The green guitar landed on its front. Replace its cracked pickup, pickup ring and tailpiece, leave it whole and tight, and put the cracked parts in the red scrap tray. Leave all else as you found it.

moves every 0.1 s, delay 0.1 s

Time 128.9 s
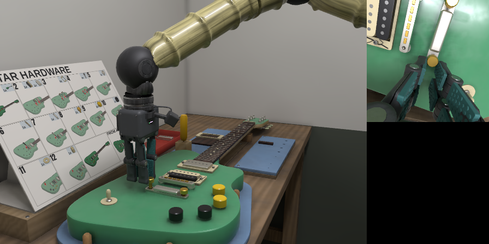C513 R479573431500600500458500409016e574466487

R500500500
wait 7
R500500499
R500501499
R501501499
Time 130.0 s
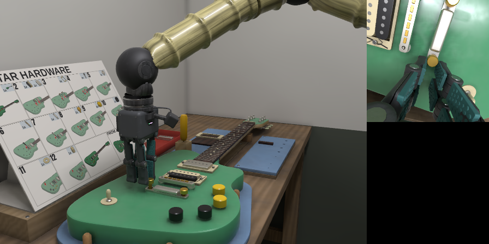C513 R479573431500600500458500409016e574466486

hold
R500500500
R499499501
R499499501
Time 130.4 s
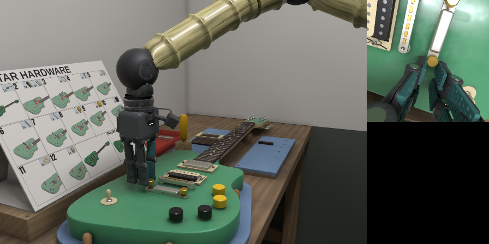C513 R479574431500600500458500409016e574466486

R499499501
R498499500
hold
R498499499501500501500
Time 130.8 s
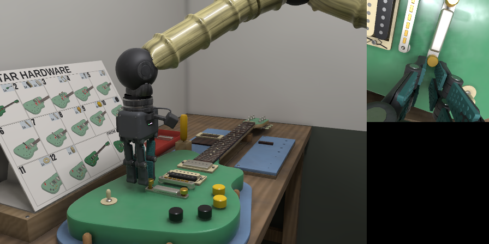C513 R478574431501600500458500409016e573466486

R499499499
R500499500
R501500500
hold
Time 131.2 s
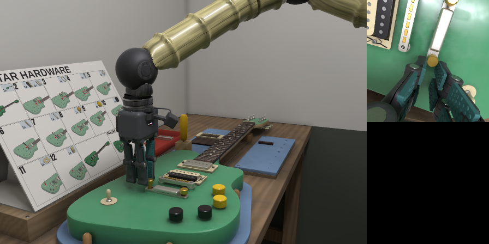C513 R478574431500600500458500409016e574466486

hold
R500499500
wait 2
R500500500
R500501500
R500503500
R500504500
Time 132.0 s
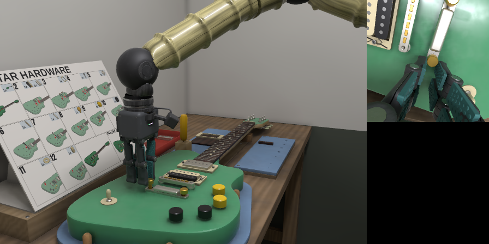C513 R479574431500600500458500409016e573466486

R500503500
hold
R500500501
hold
hold
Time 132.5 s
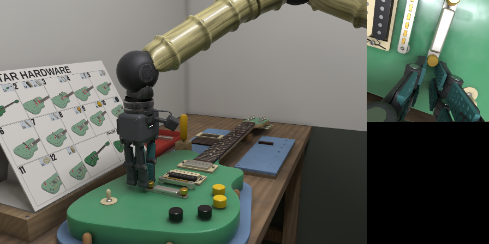C513 R479575431500600500458500409016e573466486

R500500500
hold
hold
R500499500
R500500500
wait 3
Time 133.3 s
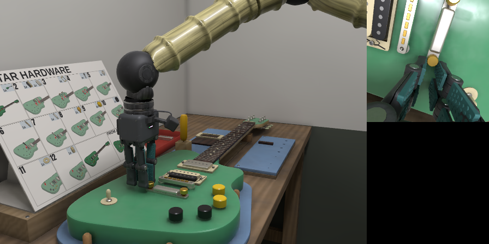C513 R479575431500600500458500409016e573466486

hold
R500500500500500500514
R499500500500500500512
hold
hold
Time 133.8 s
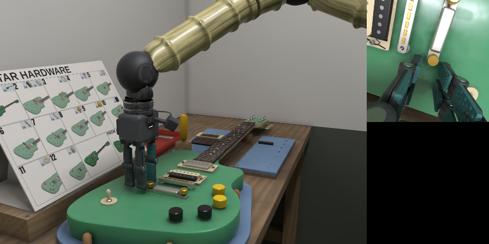C513 R478575432500600500458500409028e573467486

hold
hold
R501490499
R502482498500497500516
R507481494500481500500e507496505
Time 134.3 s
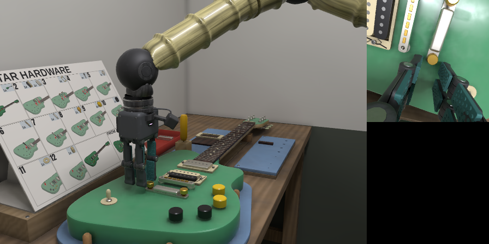C513 R479571431500600500460500408030e574464486

R511487491500464500530e508502509
R513493491500456500500e506507510
R512496490500453499520e505509510
R512499490501452499500e503511509
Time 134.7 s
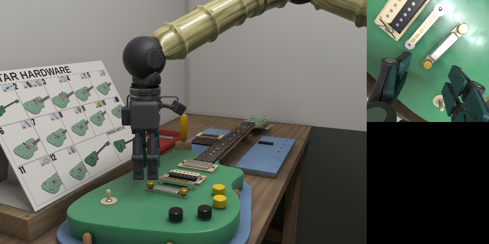C513 R485567427500600500530500405077e577466490

R511501491500453500520e503511509
R511503491500453500500e503511508
R511504491500453500521e503511508
R511508491500454500500e501513507
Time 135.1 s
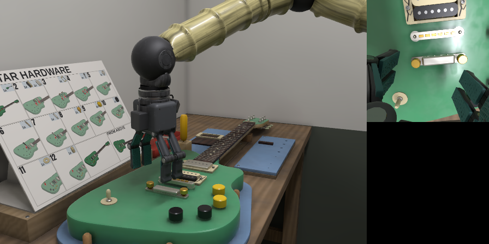C513 R489569424499600500580501441102e578471494

R510511492500458500500e499514506
R507514494500473499500
R503512497
R501507498500499500500
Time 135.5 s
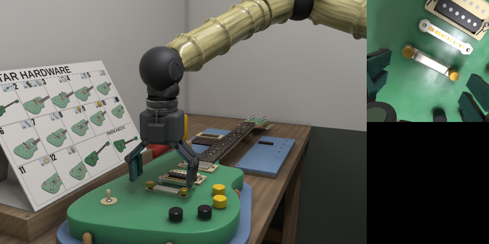C513 R492574421500600500598500478108e578476495

hold
hold
hold
R500504500
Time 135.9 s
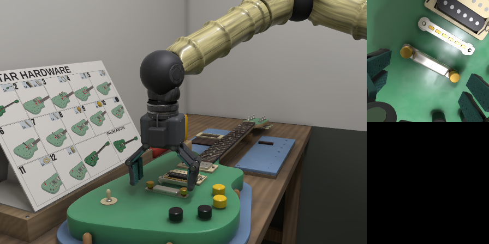C513 R492574421500600500598500478108e578476495

R500508500500501500496
R500509500
R500508500500500500500
R500506500
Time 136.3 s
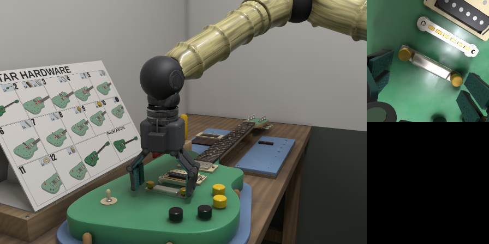C513 R492578421500600500597500478104e577477495

R500502500500501500489
R499500500500510500500e500501500
R496500501500519501500
R496500502500524501500
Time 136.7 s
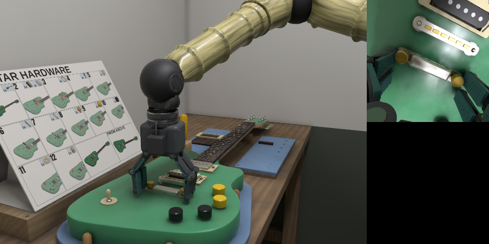C513 R492578421500600500594500465098e577477495

R495500502500525500500e498496497
R496500501500519500505e498499498
R498500501500508500514
R501501499500486500507
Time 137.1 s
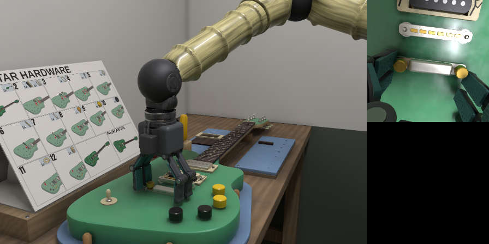C513 R491579422500600500582500442100e576476494

R503500498500469500500e502507505
R504499498500472501500
R503499499500485500490
R501500499500502500500
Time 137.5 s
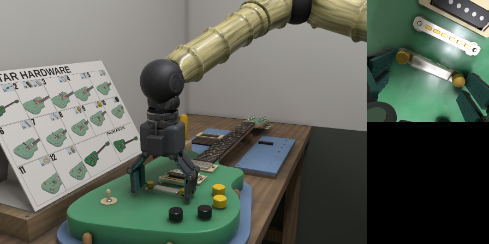C513 R493578421500600500597500475097e577478495

R497500500500516500500
R497500501500524500500e498497497
R496500501500525500500
R497500501500519500505
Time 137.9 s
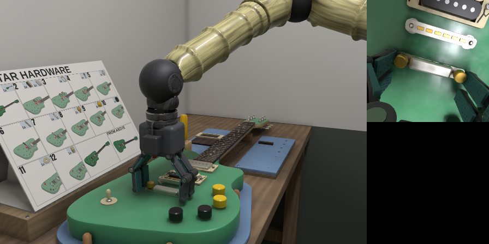C513 R491579422500600500586500449098e576476494

R498500501500508500514
R501500500500487500507e501505503
R503500499500469500500
R504500498500472500500
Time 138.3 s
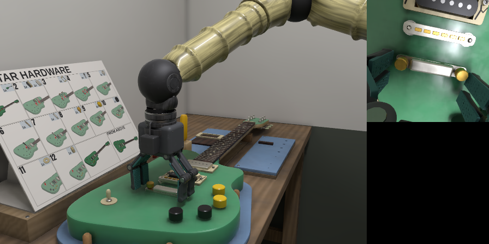C513 R492579422500600500593500463104e576477495

R502500497500485500489e501503502
R500500498500502500500
R497501501500516500500e499499499
R497501502500524500500
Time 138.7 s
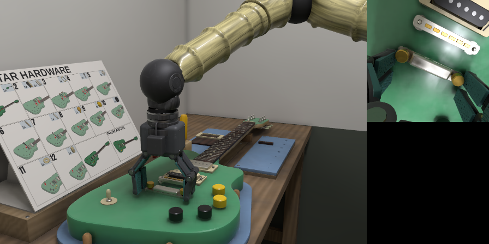C513 R492579421500600500594500465098e576477495

R497501502500525500500e499497498
R498501501500519500505
R499502501500509500514
R501501499500488500507
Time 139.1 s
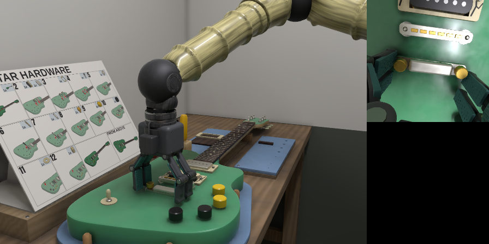C513 R491579422500600500582500443107e576476494

R503499498500470500500e502506504
R504498498500472501500
R502500499500484500489
R500500500500502500500
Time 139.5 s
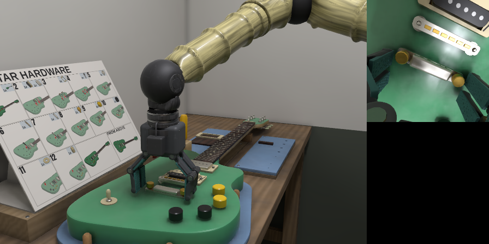C513 R493579421500600500597500475097e577478495

R497501500500517500500e499498498
R497501501500524500500
R497501502500525500500e498497497
R498500501500519500505
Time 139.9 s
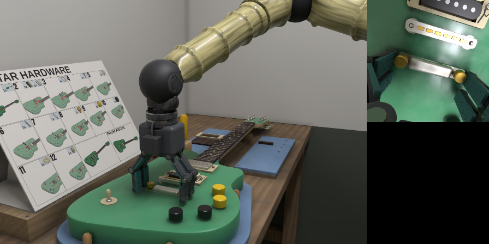C513 R492579422500600500586500449098e576476494

R499500500500509500514
R501500499500487500507
R503500498500469500500e502507505
R503500498500472500500
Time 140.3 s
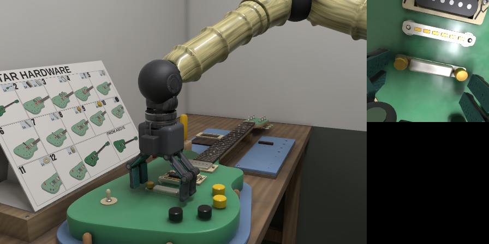C513 R492579421500600500593500463104e576477495

R502500499500485500490
R500500500500502500500
R497500501500516500500e499499499
R497500502500524500500
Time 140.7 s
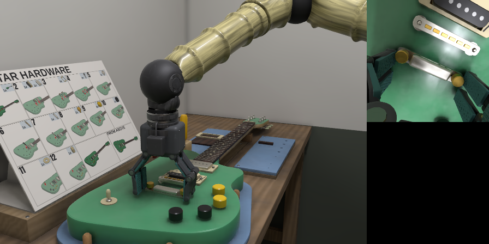C513 R492579421500600500594500465098e576478495

R497500502501525500500e499496497
R497500501501519500505
R498500500500509501514
R501500499500487501507
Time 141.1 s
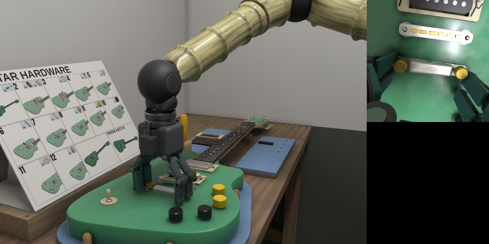C513 R491579422500600500582500443101e576476494

R503500499500469500500e502506505
R503500498500472500500
R502500499500483500500
hold
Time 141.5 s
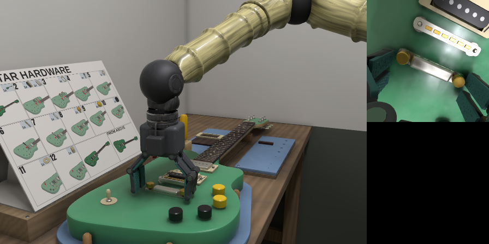C513 R492579422500600500597500476104e577478495

R501499499500498500500
hold
hold
R499500500500510500489
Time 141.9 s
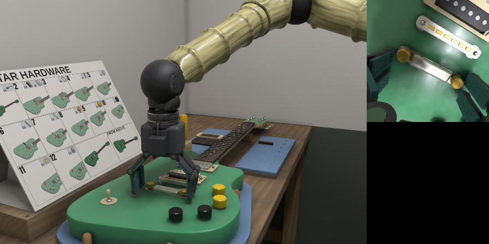C513 R492579421500600500598500478104e577478495

R498500500500520500500e499498498
R497500500500524500500
R497500500500524500500
R498500501500518500500e499497498
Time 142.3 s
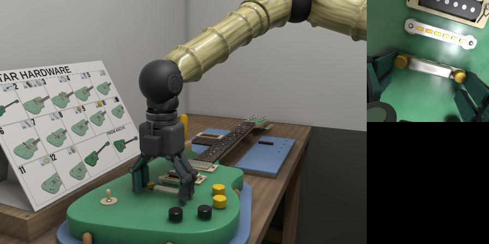C513 R491579422500600500586500448097e576476494

R499500500500508500507
R501500499500487500500
R503500498500469500500e502507505
R503500498500472500500
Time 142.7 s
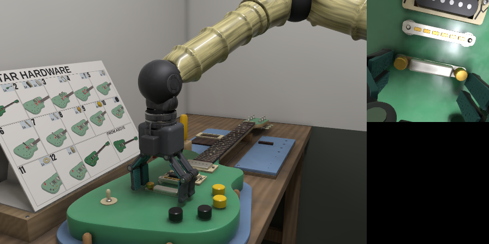C513 R492579421500600500593500463105e576477495

R502500499500485500488
R500500499500502500500
R499500500500517500500e500498499
R497500500500524501500
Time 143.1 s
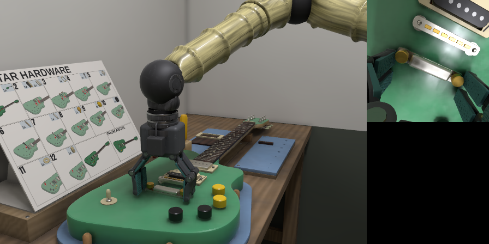C513 R492579421500600500594500465098e576478495

R497499501500525500500
R498499501500519500500e499497498
R499499500500508500514
R502499499500487500507
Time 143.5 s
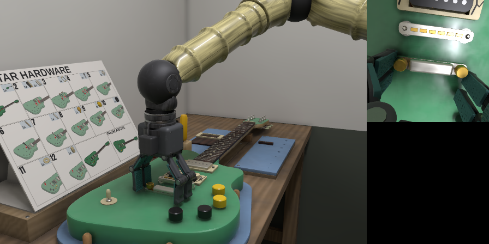C513 R491579421500600500582500442097e576476494

R504498498500469500500e502505504
R504499498500471500500e502506504
R502500499500484500489e501504502
R500501500500502500500
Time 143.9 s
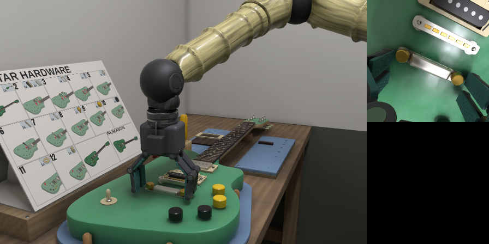C513 R492579421500600500597500475097e577478495

R498501500500517500500
R498501501500524500500e498497497
R498501501500525500500
R498501501500519500505
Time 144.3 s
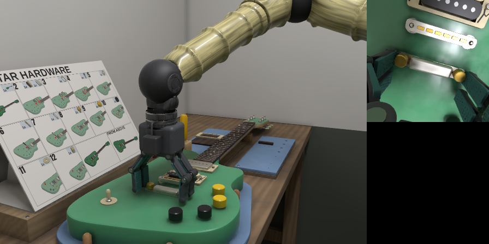C513 R491579422500600500586500449098e576476494

R499501500500509500514
R502501498500487500507e501505503
R503499498500469500500
R503499498500472500500e501507504
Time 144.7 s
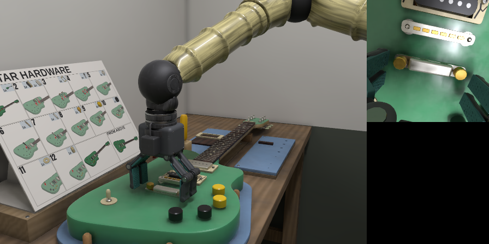C513 R492579421500600500593500463104e576477495

R502500498500485500489
R500501499500502500500
R498500500500516500500
R498500501500524500500e499495497
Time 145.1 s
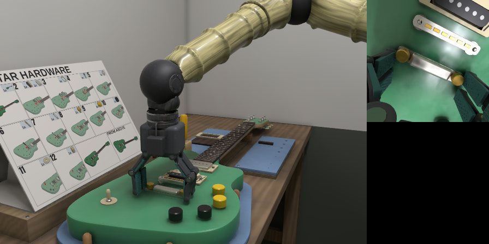C513 R492579421500600500594500465098e576477495

R498499501500525500500
R499499501500519500505
R500499500500509500514
R502500499500488500507e501505503
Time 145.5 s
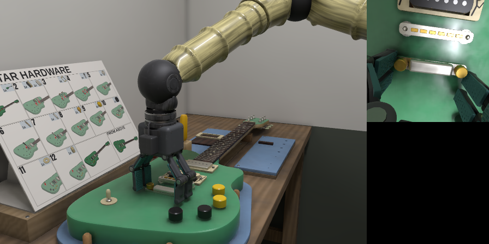C513 R491579421500600500582500443107e576476494

R504499498500470501500
R504500499500472500500e503505505
R502500499501484500490e500505502
R499500499500502500500
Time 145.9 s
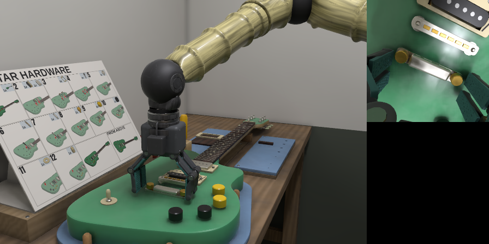C513 R492579421499600500597501475097e577478496

R498500499500517500500
R497501500500524500500
R497501501500525500500e498497497
R498501501500519500505
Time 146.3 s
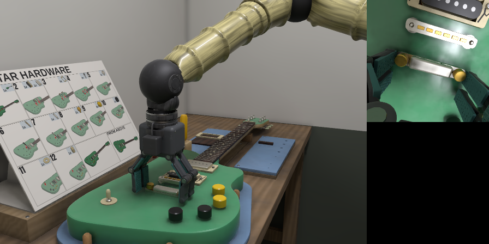C513 R491579421499600501586501449097e576476494

R499501501500509500514
R501500499500487500507
R503500498500469500500e502508505
R503499498499472500500
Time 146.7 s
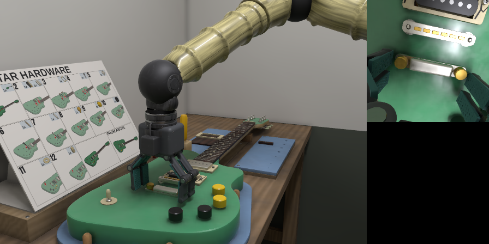C513 R492579421499600501593501463104e576477495

R503500499500485500489
R500500500500503500500
R498500500500517500500
R497500501500524500500e499497498
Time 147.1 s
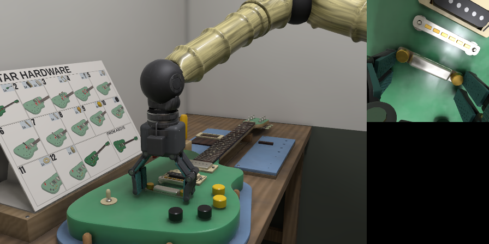C513 R492579421500600500594500465098e576477495

R497500501500525500500
R498500501500519500505
R500500500500508500514
R502500499500486500507e501504503
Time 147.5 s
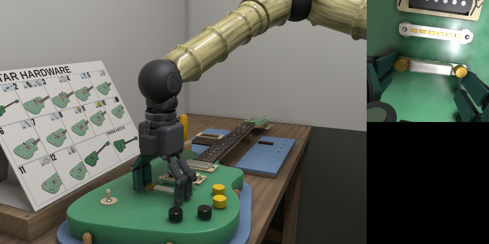C513 R491579421500600500582500442107e576476494

R503499498500469500500
R503500498500472500500e501508504
R503500499500483500500
R502500499500492500500
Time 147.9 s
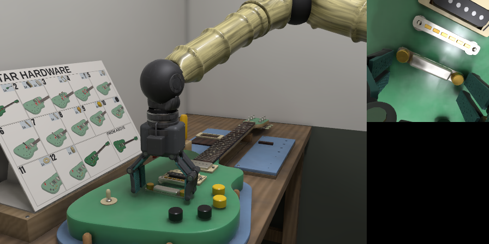C513 R493579421500600500597500476104e577479496

hold
hold
hold
R499500500500510500489
R497500501500520500500
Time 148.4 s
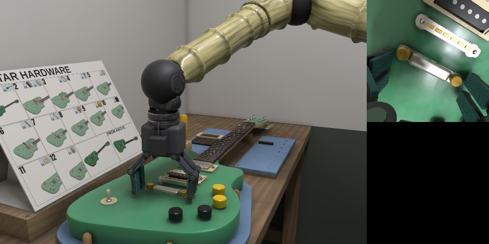C513 R493579421499600500597500476104e577478495

R497500501500524500500e498497497
R497500501500524500500
R498500501500518500500
R499500500500508500507
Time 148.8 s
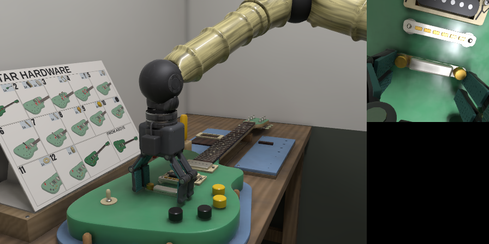C513 R491579422499600500584501446097e576476494

R501500498500487500500e500505502
R503500498500469500500
R503500499500472500500
R503500499500485500489
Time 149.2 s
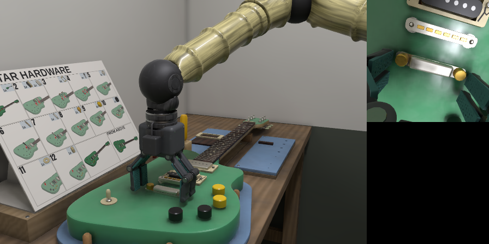C513 R492579421499600500595501468104e577478495

R501501499500502500500e500503501
R498501500500516500500e498500498
R497501500500524500500
R497500500500525500500e497496496
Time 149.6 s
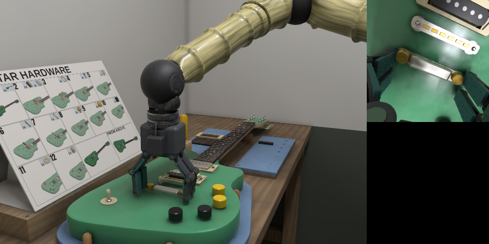C513 R492579422499600500592501461098e576477495

R497500499500520500500
R499500500500510500514
R502499499500489500506
R504499498500471500500e503507505
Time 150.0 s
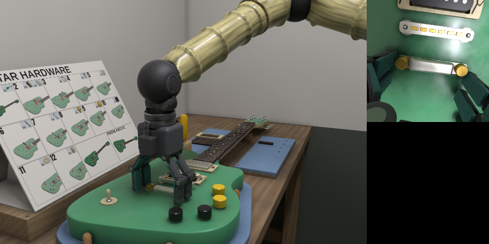C513 R491579421500600501584500446104e576476494

R503499498500472500500
R502500500500483500500
R501500499500493500500
hold
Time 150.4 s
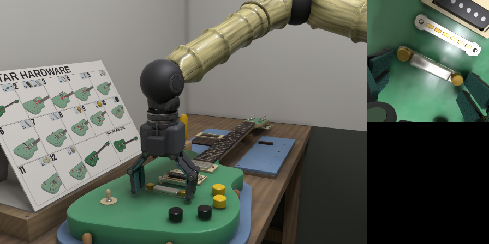C513 R492579421500600500597501478104e577478495

R500500499
hold
R500498500
R501489500
